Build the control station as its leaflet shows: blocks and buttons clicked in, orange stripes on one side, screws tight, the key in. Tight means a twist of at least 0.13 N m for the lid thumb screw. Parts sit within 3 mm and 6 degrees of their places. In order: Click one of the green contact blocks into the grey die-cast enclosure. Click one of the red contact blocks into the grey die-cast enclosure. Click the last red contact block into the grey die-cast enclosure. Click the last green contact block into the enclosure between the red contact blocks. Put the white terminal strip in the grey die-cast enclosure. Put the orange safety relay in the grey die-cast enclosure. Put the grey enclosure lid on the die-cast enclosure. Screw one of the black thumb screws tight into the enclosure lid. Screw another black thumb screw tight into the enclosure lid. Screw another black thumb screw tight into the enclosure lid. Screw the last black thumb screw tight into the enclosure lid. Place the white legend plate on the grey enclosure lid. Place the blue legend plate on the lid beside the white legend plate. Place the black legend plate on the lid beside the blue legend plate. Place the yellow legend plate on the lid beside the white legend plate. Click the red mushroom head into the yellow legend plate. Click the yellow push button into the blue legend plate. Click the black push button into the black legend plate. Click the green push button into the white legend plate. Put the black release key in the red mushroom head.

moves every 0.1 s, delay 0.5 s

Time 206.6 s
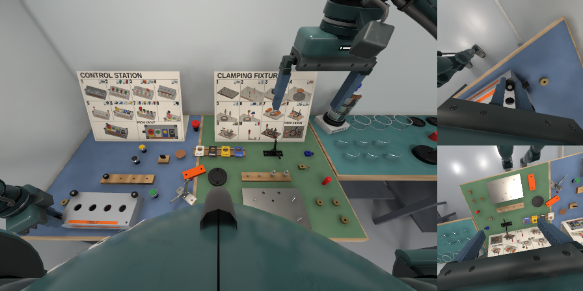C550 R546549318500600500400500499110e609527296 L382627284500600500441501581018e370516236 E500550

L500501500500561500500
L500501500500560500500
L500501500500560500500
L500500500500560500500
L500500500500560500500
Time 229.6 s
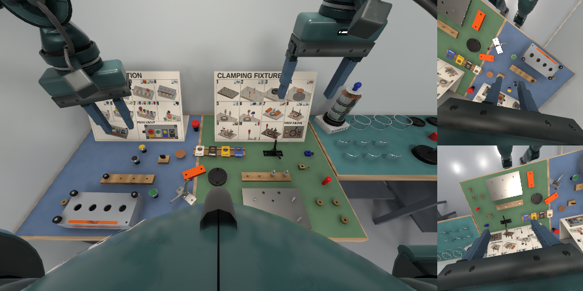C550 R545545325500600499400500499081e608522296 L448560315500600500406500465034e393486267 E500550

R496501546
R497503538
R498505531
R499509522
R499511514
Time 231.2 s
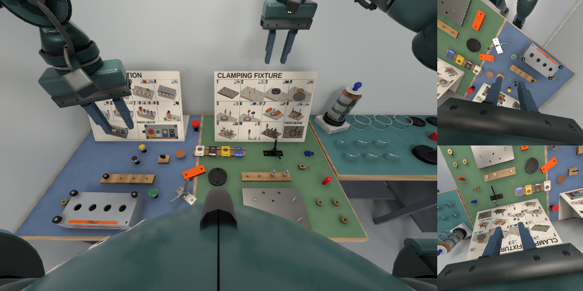C550 R541548370500600500400500499034e579512308 L448560315500600500406500465034e393486267 E500550

B489502571
B489503573
B489503571
B490502566
R501500500 B491502558
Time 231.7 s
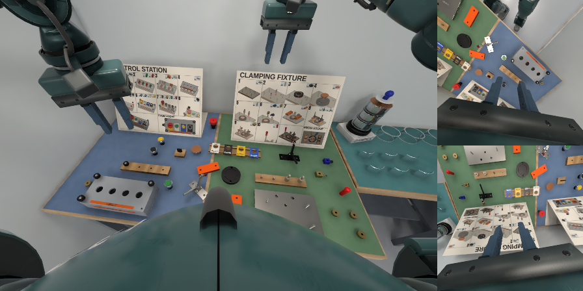C550 R541549370500600500400500499034e579512308 L448560314500600500406500465034e393486266 E500550

B493501548
B495501536
B497501522
B499501509
B500500510
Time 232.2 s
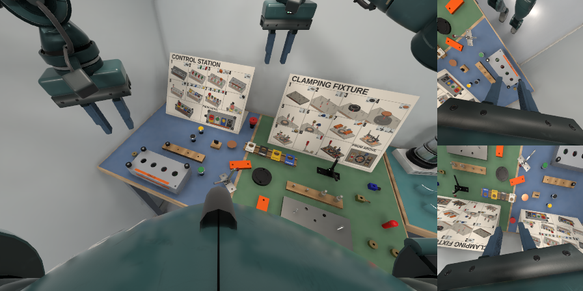C550 R541548370500600500400500499034e579512308 L448560315500600500406500465034e394486267 E500550

B501499522
B502498538
B502498551
B503498561
B503498567
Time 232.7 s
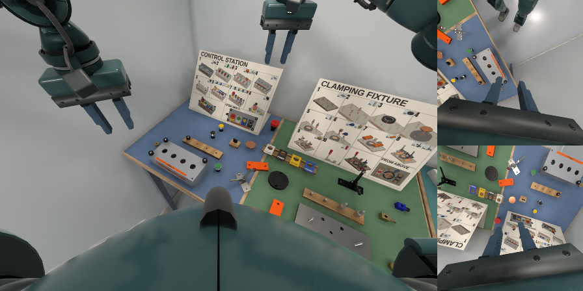C550 R542548370500600500400500499034e579512308 L448560315500600500406500465034e393486267 E500550

B503498571
B503498572
B503498572
B503498565
B502498557
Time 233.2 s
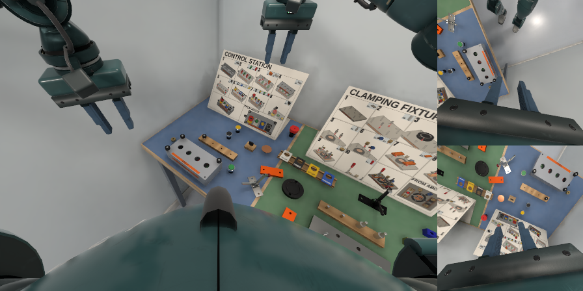C550 R541548370500600500400500499034e579512308 L448560314500600500406500465034e393486267 E500550

B502498546
B501499534
B501499520
hold
hold
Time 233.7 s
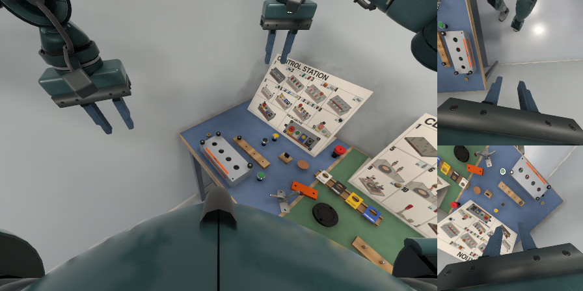C550 R542548370500600500400500499034e579512308 L448560315500600500406500465034e393486267 E500550

L501500500
hold
hold
R501507501
R502516501
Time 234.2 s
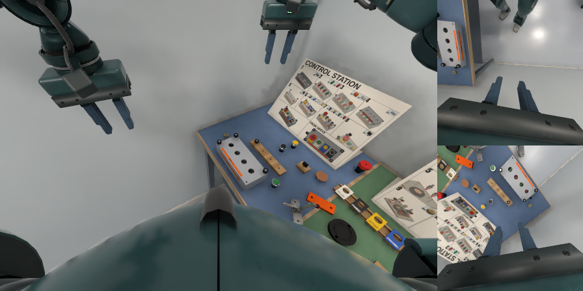C550 R542548370500600500400500499034e579512308 L448560315500600500406500465034e393486267 E500550

R502526501
R501533501
R501543501
R501550500
R502557500
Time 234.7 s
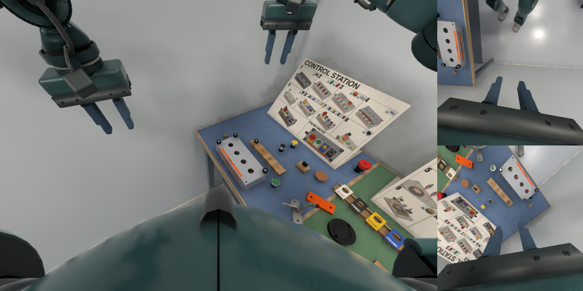C550 R542549370500600500400500499034e580512308 L448560314500600500406500465034e393486267 E500550

R503562500500501500500
R502562499
R501561498
R501556498
R500550499
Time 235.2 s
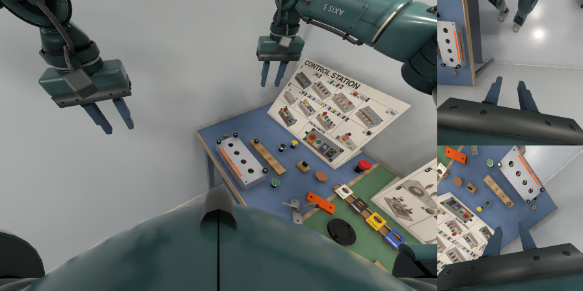C550 R542569371500600500400500499034e584522309 L448560314500600500406500465034e393486267 E500550

R501542500
R502538500
R501531500
R500527500
R499520500
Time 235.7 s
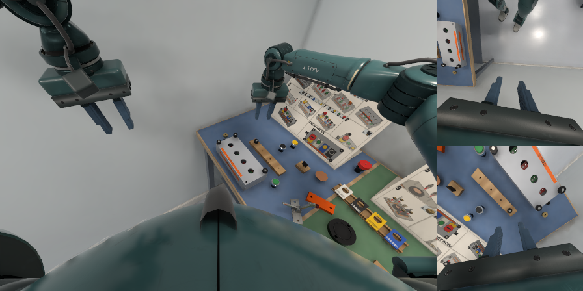C550 R543602370500600499400500500034e586538310 L448560314500600500406500465034e393486267 E500550

R500515499
R500508499
R500503500
hold
hold
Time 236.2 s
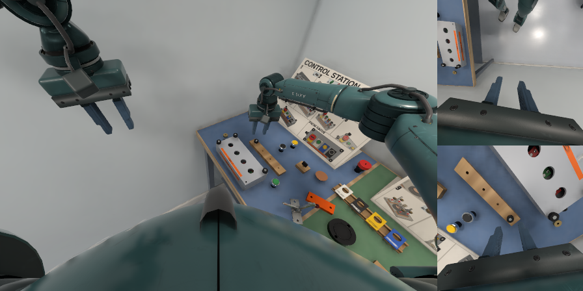C550 R544622370500600500400500500034e583547310 L448560314500600500406500465034e393486267 E500550

hold
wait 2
R500506500
R499512500
R499516499
R500516500
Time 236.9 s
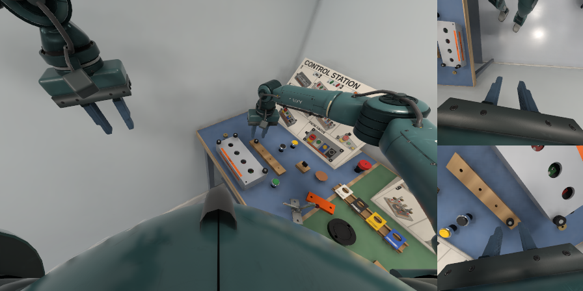C550 R544626370500600500400500500034e583550310 L448560314500600500406500465034e393486267 E500550

R500514499
R500509499
R501504500
hold
R500500500
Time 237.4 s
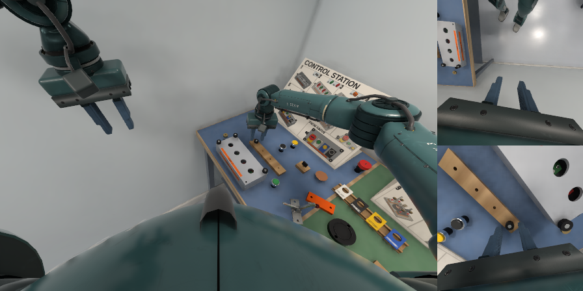C550 R544631370500600500400500500034e581552310 L448560314500600500406500465034e393486267 E500550

hold
R500500500500501500466
hold
R500500500500500500500
hold
hold
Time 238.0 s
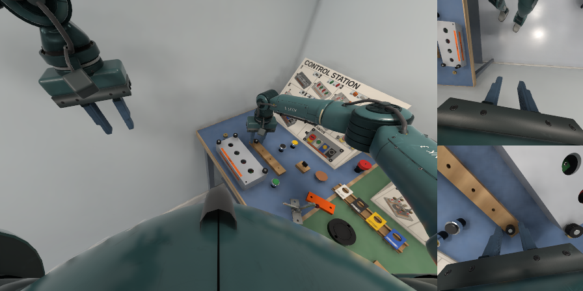C550 R544635370500600500400500500034e580554309 L448560314500600500406500465034e393486267 E500550

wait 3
R500493500
R499485500500499500500
R499476499500496500500
R498470494500492500500
R494468483500486500500e519477497
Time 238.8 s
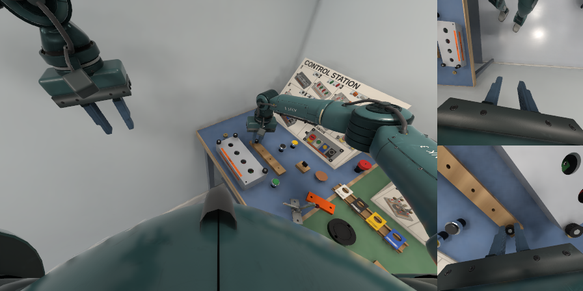C550 R544635370500600500400500500018e580554309 L448560314500600500406500465034e393486267 E500550

R489470470500481500500
R484480456499475500500
R481491447499471500500
R481497444499470500500
R482499445499470500500
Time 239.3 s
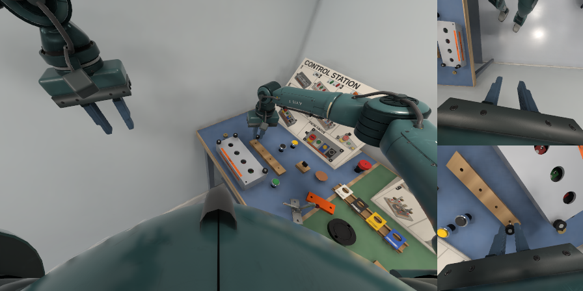C550 R543625369500600500400500494018e584549309 L448560314500600500406500465034e393486267 E500550

R484500449499473500500
R486500454499477500500
R487501460499482500500
R487503465500485500500
R489507472500488500500
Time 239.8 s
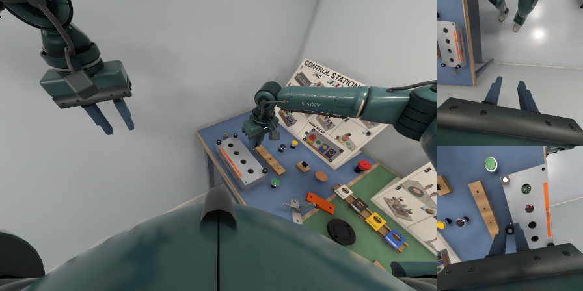C550 R535616345500600501414500450018e596542305 L448561314500600500406500465034e393486267 E500550

R491511479500492500500
R495513489499496500500
R498511496499498500500
R500507500
hold
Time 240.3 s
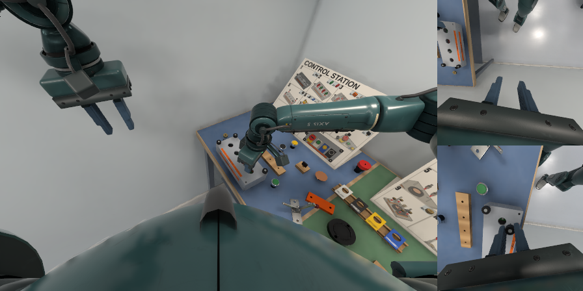C550 R528616322500600500440500420018e598542304 L448560314500600500406500465034e393486267 E500550

hold
hold
hold
hold
hold
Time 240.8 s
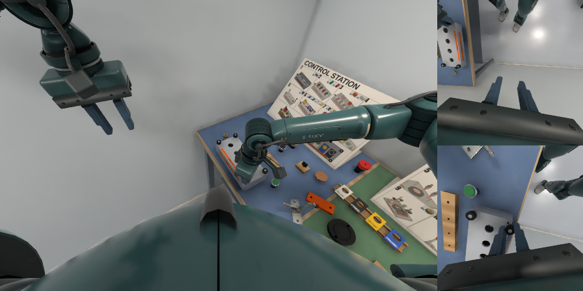C550 R525622316500600500447500415018e596545305 L448560314500600500406500465034e393486267 E500550

hold
R501501502
R502502503
R502503502
R501504501
R501505501e499499501
R501506500
R500500500
hold
R500500501
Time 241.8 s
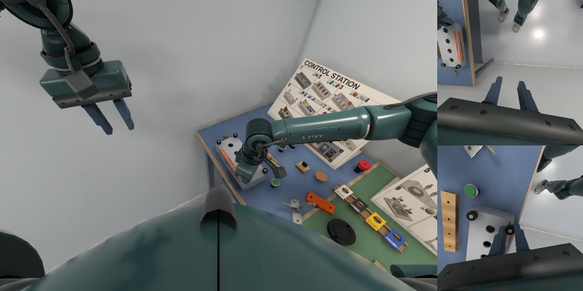C550 R526623317500600499447500415018e596545304 L448560314500600500406500465034e393486267 E500550

hold
hold
hold
hold
hold
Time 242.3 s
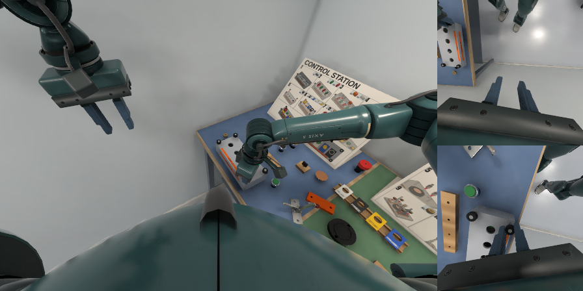C550 R526622317500600499447500415018e596544305 L448560314500600500406500465034e393486266 E500550

R500502500501500500500
R500503500
R500504500
R500504500
R500504500
hold
R500502501
